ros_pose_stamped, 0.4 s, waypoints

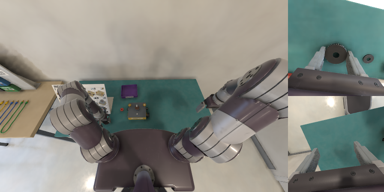R 266 -392 305, 0 0 -100, 0 100 0, 94. L 291 339 13, 0 0 -100, -3 100 0, 57. Base. Head 0 57. Camera 11 0 861, 54 0 -84, 0 -100 0
right_pose: {position: {x: 0.2662, y: -0.3919, z: 0.3051}, orientation: {x: 0.000, y: 1.000, z: 0.001, w: 0.002}}
right_gripper: {position: 0.0940}
left_pose: {position: {x: 0.2915, y: 0.3392, z: 0.0128}, orientation: {x: -0.014, y: 1.000, z: 0.001, w: 0.000}}
left_gripper: {position: 0.0571}
base: {forward: 0.0000, left: 0.0000, turn_left: 0.000}
head: {pan: -0.002, tilt: 0.995}

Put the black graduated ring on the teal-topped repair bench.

right_pose: {position: {x: 0.2662, y: -0.3917, z: 0.3054}, orientation: {x: 0.000, y: 1.000, z: 0.001, w: 0.002}}
left_pose: {position: {x: 0.2913, y: 0.3393, z: 0.0131}, orientation: {x: -0.013, y: 1.000, z: 0.002, w: 0.000}}
left_gripper: {position: 0.0721}
base: {forward: 0.0001, left: -0.0002, turn_left: 0.000}
